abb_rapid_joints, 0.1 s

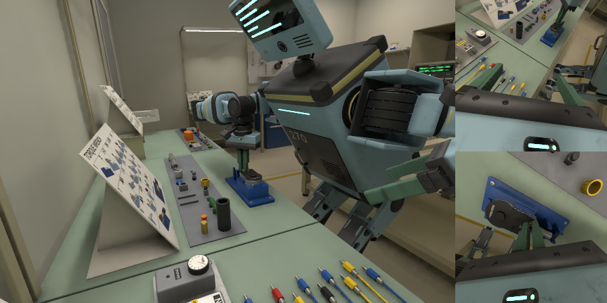R joints 118 22 -84 129 -90 96 65, 339 -48 84, 1 -1 -100, 66 -75 1, 7. L joints 135 127 -89 128 140 -78 -64, 275 405 195, 34 -75 -58, -91 -41 0, 110. Torso joints 332. Base. Camera 631 651 368, -31 -91 -28, -94 34 -6
T_ROB_R: MoveAbsJ [118.1,21.7,-84.0,128.6,-90.4,96.5,65.3], vmax, fine, tool0;
T_ROB_R: g_MoveTo 6.9;
T_ROB_L: MoveAbsJ [134.6,126.8,-88.8,127.9,140.1,-78.0,-64.3], vmax, fine, tool0;
T_ROB_L: g_MoveTo 110.0;
Set_torso [332.0];
Set_base [0.0,0.0,0.0];

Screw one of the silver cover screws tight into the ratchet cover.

T_ROB_R: MoveAbsJ [117.9,21.7,-83.9,128.4,-90.1,96.3,64.6], vmax, fine, tool0;
T_ROB_R: g_MoveTo 21.9;
